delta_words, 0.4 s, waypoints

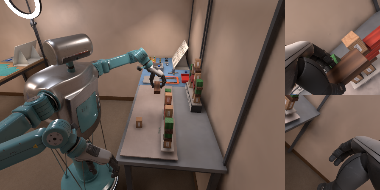R -151 526 359, 1 100 0, 100 -1 -7, 53, tips 15 13 124, 21 81 125, 4 81 125. L 82 484 928, -1 100 0, -100 -1 9, 35, tips 15 -23 124, 21 -72 125, 5 -73 125. Base. Camera 729, -1 51 86, 100 3 0

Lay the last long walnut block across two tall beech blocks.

R right 0 tipaway 0t500501500i500499500m500499500 L right 41 up 33 near 109 cw 1 tipright 1 close 15t501486497i499510498m500505499 B500500500
